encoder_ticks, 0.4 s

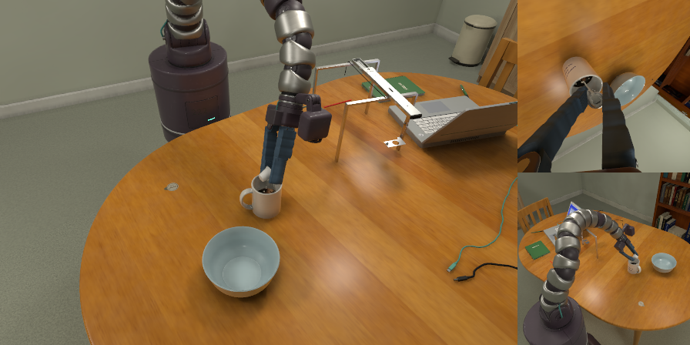R joints 8 14 -25 19 2 14 120, 695 34 134, 42 -39 -82, 91 11 41, 31. Torso joints 109. Camera 1309 -277 786, -68 29 -68, 40 92 0
2142,2203,1769,2259,2071,2209,3408,31,109

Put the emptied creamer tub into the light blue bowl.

2157,2213,1672,2242,1924,2240,3582,29,110
